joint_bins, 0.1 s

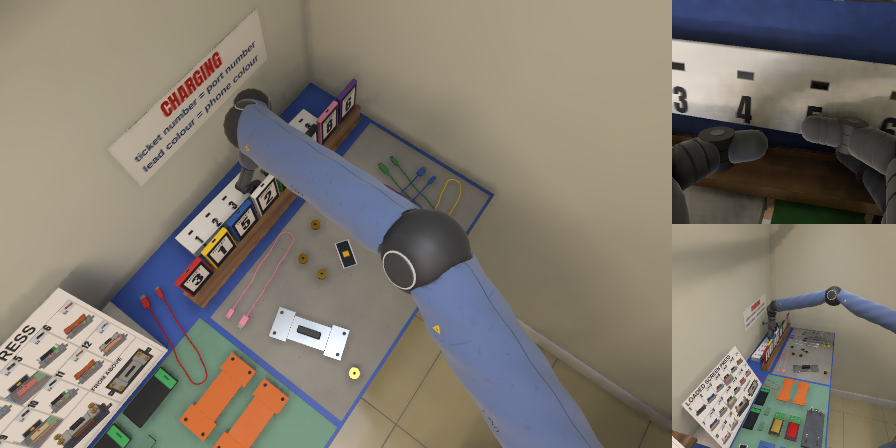R joints -50 115 -14 42 -39 64 -141, 505 -1139 864, 7 12 -99, -73 -68 -14, 43, tips 0 -24 158, 15 22 160, -15 60 178. Torso joints 595. Base. Camera 427 -610 1880, -8 -35 -94, -98 19 1

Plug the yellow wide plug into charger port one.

127 128 129 128 129 128 128 72 128 128 128 128 128 128 128 128 128 128 128 128 128
